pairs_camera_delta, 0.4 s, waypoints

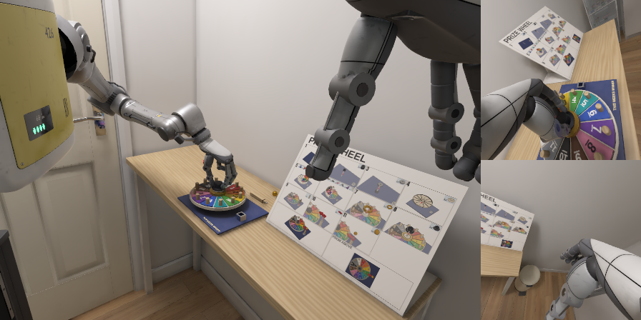R 118 -1 231, -5 92 38, 99 -1 17, 104, tips 9 -10 133, 25 112 135, 7 113 135, -11 113 131. L -73 75 963, -6 92 39, -98 -13 17, 24, tips 15 -31 135, 25 -69 135, 6 -73 135, -11 -44 66. Base. Camera 519, 5 -93 -38

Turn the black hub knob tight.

R: position x=+1 y=+1 z=+0 rotation rx=+0.0 ry=+0.0 rz=+0.1 | L: position x=+0 y=+1 z=+2 rotation rx=-3.3 ry=+43.8 rz=+18.4 grip=-15 thumb thumb_x=+1 thumb_y=-11 thumb_z=-3 index index_x=+0 index_y=+2 index_z=+0 middle middle_x=+0 middle_y=+5 middle_z=-2 ring ring_x=+0 ring_y=-1 ring_z=-2 | base forward=+0 left=+0 turn_left=+0.0
